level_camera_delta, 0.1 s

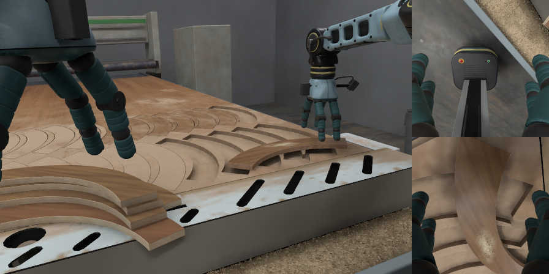R 289 232 806, 0 100 0, 4 0 -100, 112, tips 19 -66 131, 19 66 131, -19 66 131, -19 -66 131. L -119 86 221, 0 100 0, 38 0 92, 112, tips 19 66 131, 19 -66 131, -19 -66 131, -19 66 131. Camera 1079, -1 29 96, 100 4 0

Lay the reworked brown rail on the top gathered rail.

R500501501501500500500t500500500i500500500m500500500r500500500 L500500500
